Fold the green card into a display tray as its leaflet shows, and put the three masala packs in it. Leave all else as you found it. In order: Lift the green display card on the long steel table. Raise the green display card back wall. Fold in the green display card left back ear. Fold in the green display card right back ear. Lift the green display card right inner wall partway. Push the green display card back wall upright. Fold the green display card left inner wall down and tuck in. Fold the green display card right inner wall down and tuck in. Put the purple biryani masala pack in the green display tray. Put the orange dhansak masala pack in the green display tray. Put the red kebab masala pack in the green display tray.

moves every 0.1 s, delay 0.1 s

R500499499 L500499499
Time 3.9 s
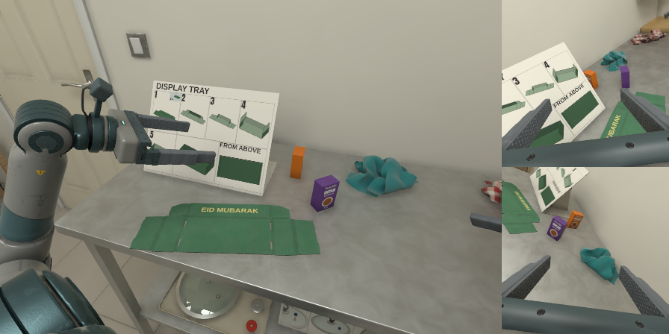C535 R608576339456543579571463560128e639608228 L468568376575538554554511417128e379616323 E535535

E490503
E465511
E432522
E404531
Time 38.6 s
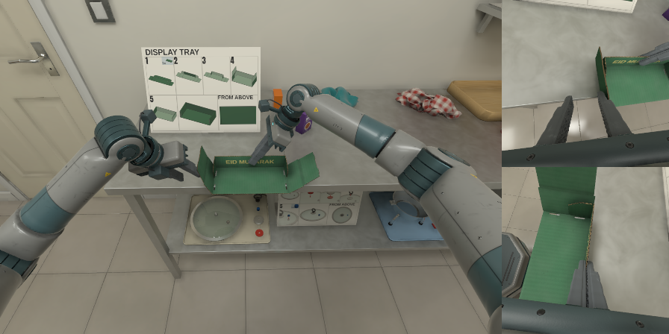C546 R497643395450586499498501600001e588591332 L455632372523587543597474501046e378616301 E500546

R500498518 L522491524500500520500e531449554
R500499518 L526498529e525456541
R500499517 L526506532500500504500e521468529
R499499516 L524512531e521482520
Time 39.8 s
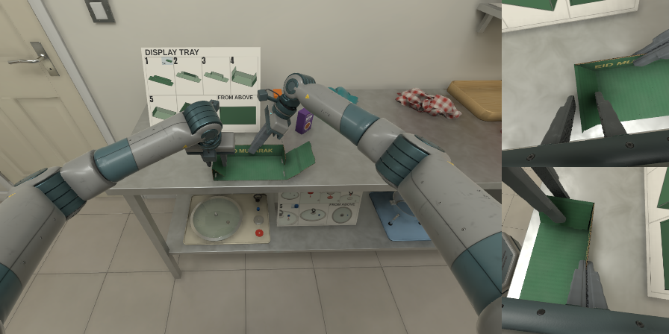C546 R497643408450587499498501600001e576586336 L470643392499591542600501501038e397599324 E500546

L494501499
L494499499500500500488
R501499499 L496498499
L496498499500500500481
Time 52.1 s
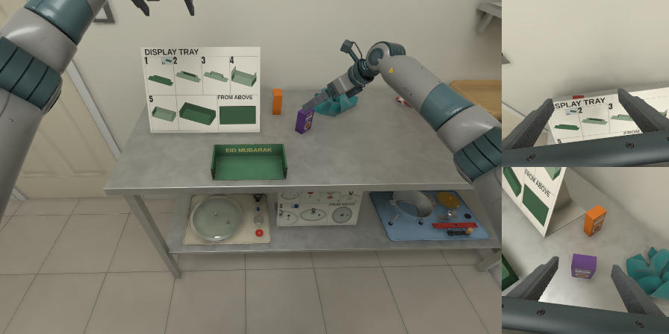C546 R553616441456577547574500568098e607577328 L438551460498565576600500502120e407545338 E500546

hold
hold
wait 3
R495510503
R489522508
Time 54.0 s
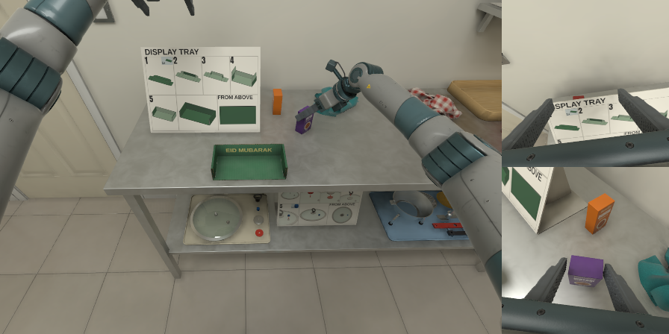C546 R547632447456577547573501568055e596582331 L438551460498565576600500502120e407545338 E500546

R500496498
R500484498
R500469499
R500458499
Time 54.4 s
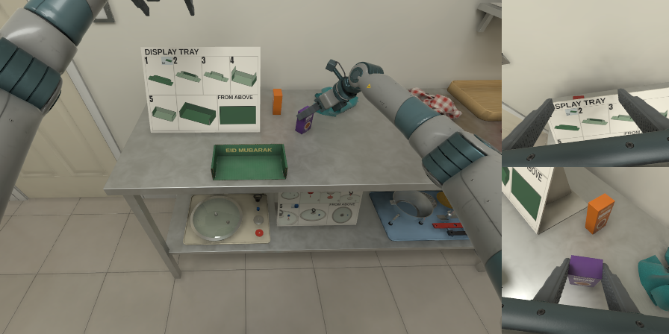C546 R547630447456577547573501568054e597580331 L438551460498565576600500502120e407545338 E500546

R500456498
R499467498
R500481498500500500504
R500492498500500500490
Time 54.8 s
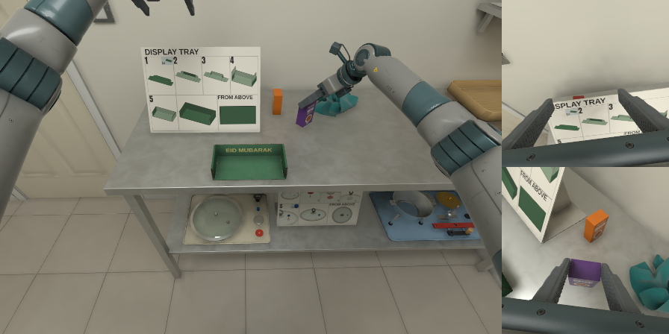C546 R547618447456577547573500568051e598575333 L438551460498565576600500502120e407545338 E500546

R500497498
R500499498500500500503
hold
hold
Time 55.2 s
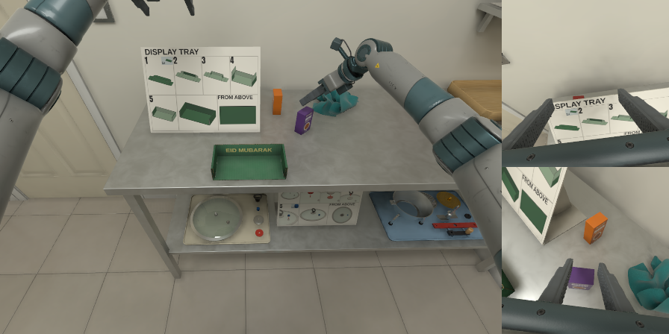C546 R547617447456577547573501568049e598575332 L438551460498565576600500502120e407545338 E500546

hold
hold
R499498499500500500534
hold
hold
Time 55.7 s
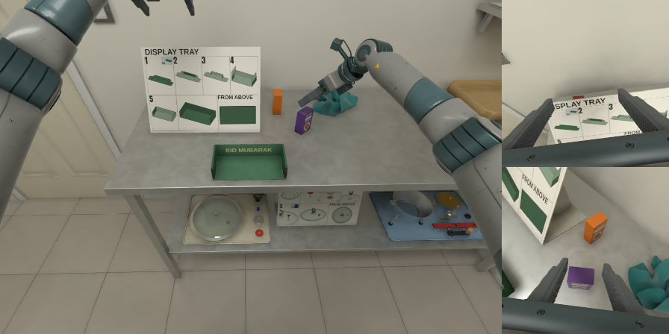C546 R547617447456577547573501568079e598575332 L438551460498565576600500502120e407545338 E500546

R500499498
R500506498
R500518497
R499530497501499500500
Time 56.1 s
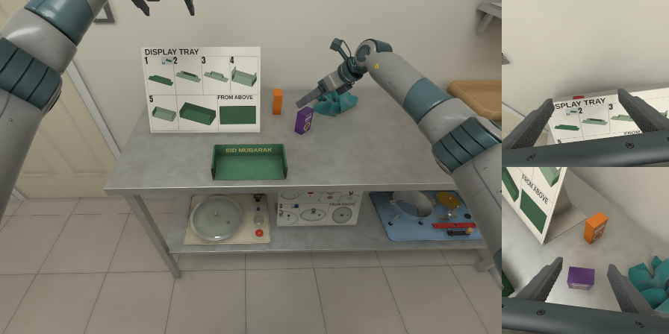C546 R547619447456577547573501568083e598576332 L438551460498565576600500502120e407545338 E500546

R499536497
R499535497501498500500
R499528497
R499519497
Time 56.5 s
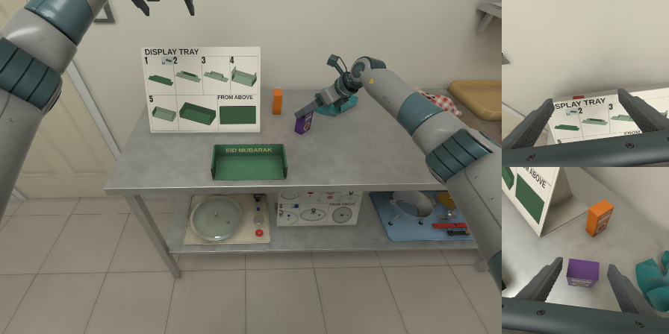C546 R547629446455576546572500569083e597580331 L438551460498565576600500502120e407545338 E500546

hold
hold
hold
R499499498500500500465
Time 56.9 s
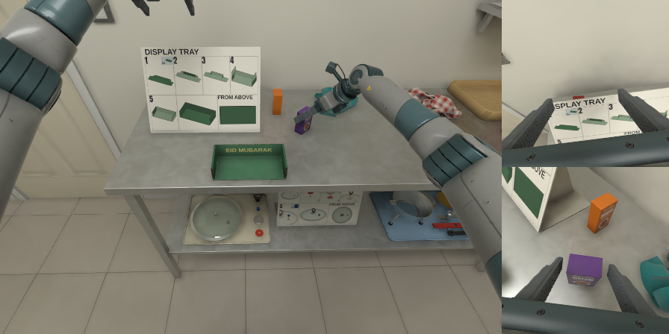C546 R547633446455576546572500570083e596583331 L438551460498565576600500502120e407545338 E500546

hold
hold
R500499498
R500497498
R500484498
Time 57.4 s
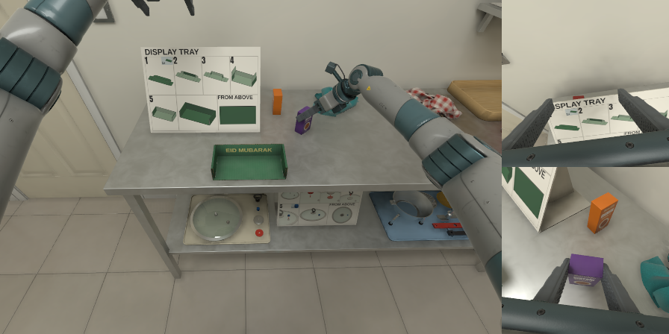C546 R547633446455576546572500570054e596583331 L438551460498565576600500502120e407545338 E500546

R500470499
R500458499
R500456498
R500467498
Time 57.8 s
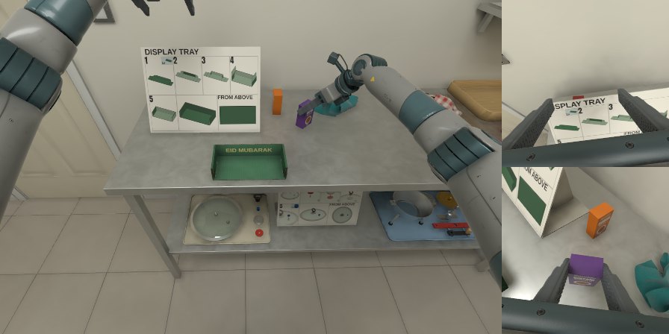C546 R547623446455576546572500570054e598578332 L438551460498565576600500502120e407545338 E500546

R500480498
hold
hold
hold
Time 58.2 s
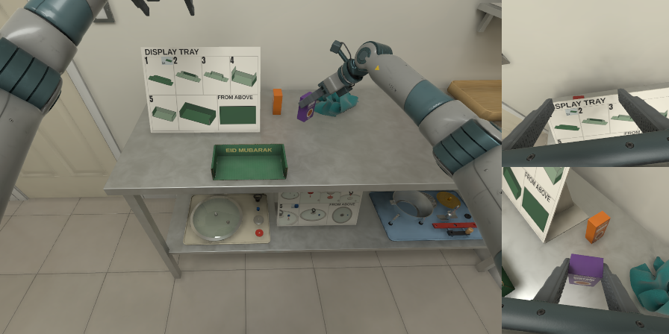C546 R547618446455576546572500570054e598576332 L438551460498565576600500502120e407545338 E500546

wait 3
R499499498
hold
hold
R488493487500505500500 L489502485501504499496
R476488476500511500500 L479505472501507499500
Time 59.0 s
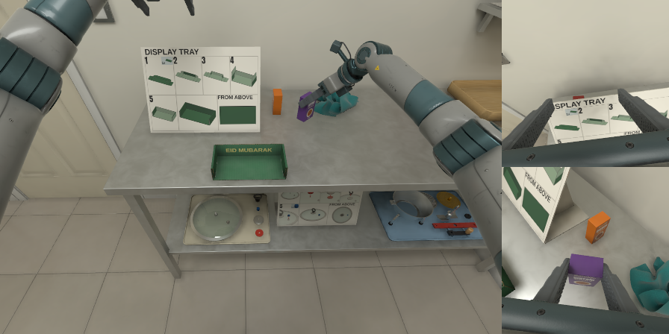C546 R546618445455576547573500569054e599576331 L438551459499564576600500501116e405546337 E500546

R464484465500517500500 L468508459502510499496
R454484456500520500500 L461511449502512499500
R449488451500522500500e501507498 L458517443502514499496
R446492449500523501500 L456523439502515499500
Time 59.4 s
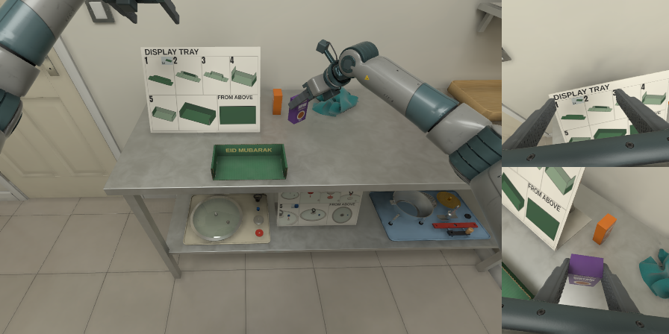C546 R535614435465577554584499555054e605576329 L428554447507563578600500491107e390553332 E500546

R446495449499524501500 L457527438502516499496
R446497449500525501500 L458531437502516499500
R447498449500525501500 L460534437502516499496
R447501448500525500500 L462537438502516499500
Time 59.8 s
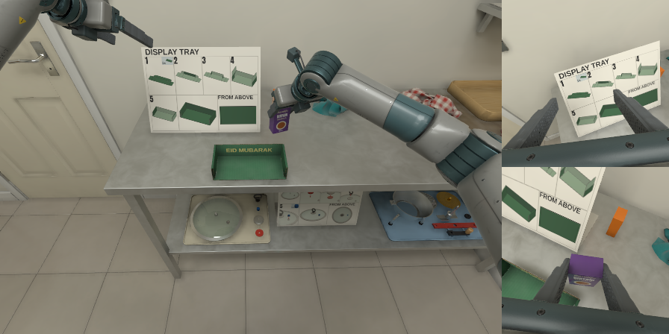C546 R518613419480577561595500531054e601580330 L415563428521560577597499474099e366564315 E500546

R448505449500524500500 L465540440502516499495
R449513451500520500500 L468542442502516499500
R457521458500514500500e452512509 L470544444501516498496
R472528472499508500500e470513503 L473544447502516498500
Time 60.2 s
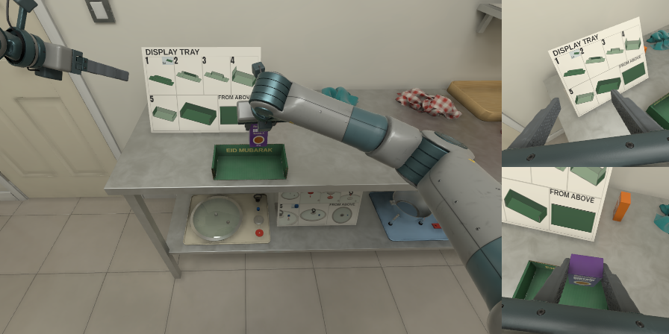C546 R499616402497576565600500505054e581585336 L402579407536558573590499456091e345573287 E500546

R488532485e486515498 L476545451502516499496
R497536494e495518495 L479544454502516499500
R501534498 L481543458502515499496
R501528499 L482541462502515499500
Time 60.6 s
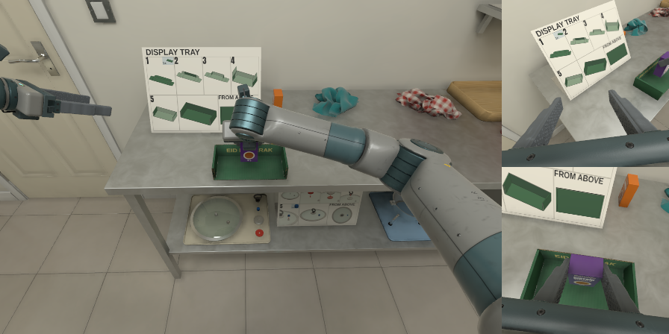C546 R496627399499577564600500502054e578590335 L394594392549556567581499441083e337573267 E500546

R501519499 L484539466502515499496
R501511498 L487535470502515499500
R501504499 L490529475502514499500
L494517484
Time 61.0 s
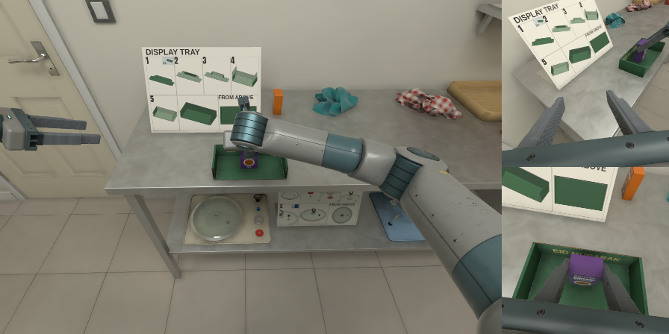C546 R496632399499577564600500502054e578592334 L390605383559554560571500430079e335572260 E500546

L498508491
hold
hold
hold
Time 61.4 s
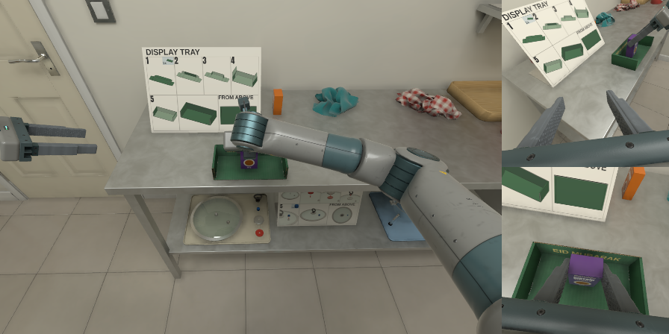C546 R496633399499577564600500502054e578593334 L389609381563553557567500426079e334573258 E500546

hold
hold
hold
L502499500
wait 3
R501499499501500500516
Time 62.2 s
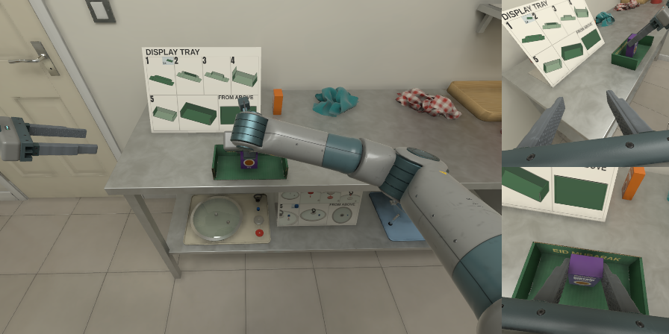C546 R496633399499577564600500502054e578593334 L389609381563553557567500426079e335573258 E500546

hold
hold
hold
R501498498
R501480490
